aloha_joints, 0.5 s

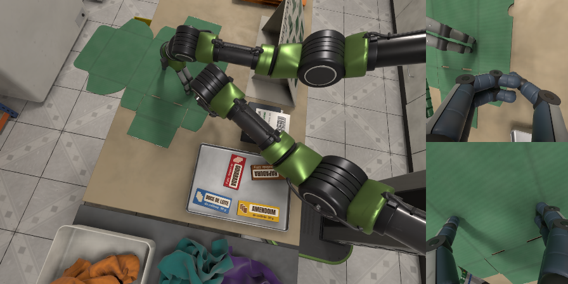R joints 0 52 35 -24 -53 -142, 804 -264 23, 1 0 -100, -87 50 -1, 122, tips 0 -70 146, 12 68 147, -12 68 147. L joints -30 47 49 18 -106 16, 662 -164 56, 36 -34 -87, -90 14 -42, 0, tips 0 26 146, 12 19 116, -12 18 115. Torso joints 565. Base. Camera 590 201 727, 3 -34 -94, -97 -24 5
[-0.515, 0.824, 0.863, 0.315, -1.856, 0.273, 0.00, 0.000, 0.026, 0.146, 0.012, 0.019, 0.116, -0.012, 0.018, 0.115, 0.009, 0.900, 0.619, -0.413, -0.920, -2.476, 0.97, 0.000, -0.070, 0.146, 0.012, 0.068, 0.147, -0.012, 0.068, 0.147, 0.565, 0.000, 0.000, 0.000]

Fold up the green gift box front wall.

[-0.515, 0.824, 0.862, 0.315, -1.856, 0.273, 0.00, 0.000, 0.026, 0.146, 0.012, 0.018, 0.116, -0.012, 0.018, 0.116, 0.014, 0.937, 0.553, -0.407, -0.902, -2.475, 1.00, 0.000, -0.075, 0.145, 0.012, 0.074, 0.146, -0.012, 0.074, 0.146, 0.565, 0.000, 0.000, 0.000]
